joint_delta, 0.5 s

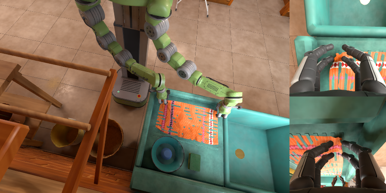R joints -58 33 32 46 152 115 22, 381 363 36, 1 35 -94, -100 0 -1, 20, tips 19 -18 146, 18 18 146, -18 18 146, -18 -18 147. L joints 59 43 27 37 135 115 -99, 385 765 30, 1 24 -97, 100 0 1, 20, tips 18 18 147, 18 -18 147, -18 -18 147, -18 18 147. Torso joints 586. Camera 790 251 938, -40 -4 -91, -21 98 6

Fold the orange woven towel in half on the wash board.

R512549480489468449533501i500501500m500500500r500501500 L500509533490472549469500t500500500i500500500m500499500r500500500
